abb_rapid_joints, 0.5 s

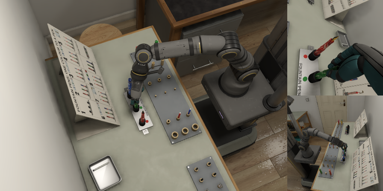R joints 4 26 -14 75 43 68 -77, 559 -21 962, -1 0 -100, 66 76 0, 4, tips 12 29 104, 18 45 105, 3 48 105. Torso joints 433. Base. Camera 776 476 2148, -19 -39 -90, -92 38 3
MoveAbsJ [4.1,26.0,-13.9,75.4,42.8,68.0,-77.4], vmax, fine, tool0;
g_MoveTo 4.2;
Set_thumb [12.0,29.4,104.5];
Set_index [17.5,44.5,105.5];
Set_middle [3.3,47.9,105.2];
Set_torso [432.6];
Set_base [0.0,0.0,0.0];

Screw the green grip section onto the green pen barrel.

MoveAbsJ [-15.9,13.7,-25.2,93.0,19.2,39.3,-21.2], vmax, fine, tool0;
g_MoveTo 0.0;
Set_thumb [12.9,40.4,100.5];
Set_index [17.5,38.4,102.5];
Set_middle [3.7,43.6,103.4];
